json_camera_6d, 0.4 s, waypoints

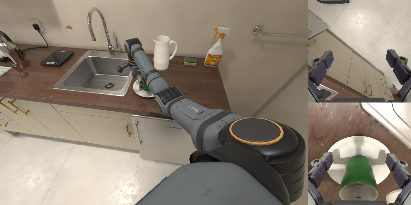R -97 -113 769, 0 65 76, -43 -69 59, 106. L -479 205 242, 0 65 76, -80 45 -39, 106. Camera 574, 0 -65 -76
{"right": {"position": [-0.097, -0.113, 0.769], "rotation": [-0.904, 0.323, -0.279, -0.427, -0.688, 0.587], "gripper": 0.106}, "left": {"position": [-0.479, 0.205, 0.242], "rotation": [0.596, 0.611, -0.521, -0.803, 0.452, -0.388], "gripper": 0.106}}

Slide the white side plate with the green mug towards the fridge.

{"right": {"position": [-0.132, -0.097, 0.764], "rotation": [-0.906, 0.320, -0.278, -0.424, -0.689, 0.588], "gripper": 0.082}, "left": {"position": [-0.478, 0.205, 0.242], "rotation": [0.596, 0.612, -0.520, -0.803, 0.452, -0.388], "gripper": 0.106}}
